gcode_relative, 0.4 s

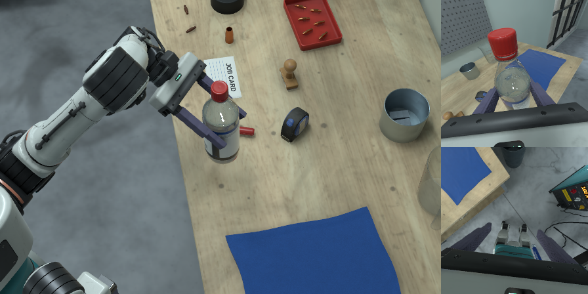R 370 42 1232, 0 0 -100, 0 -100 0, 128. L 286 569 1103, 85 6 -53, 7 -100 -1, 72. Camera 734 -86 2396, -29 41 -87, 83 56 -2

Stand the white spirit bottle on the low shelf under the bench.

T2 G91 G1 X-95.0 Y2.3 Z0.6 A-0.1 B0.0 C12.7 S66.4
